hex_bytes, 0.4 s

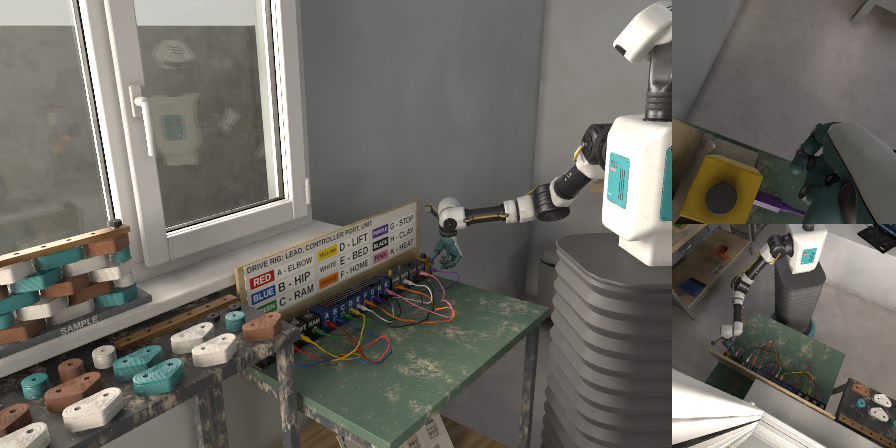R 317 737 1767, -50 85 -18, 67 51 54, 30, tips 16 16 107, 16 78 108, 6 44 74, -10 41 65, -21 40 59. Base. Camera 783, -1 30 95, 100 4 0

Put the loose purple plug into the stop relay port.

65B5975246B7624531B088008008008008008008008008008007F37FC800800800800800800
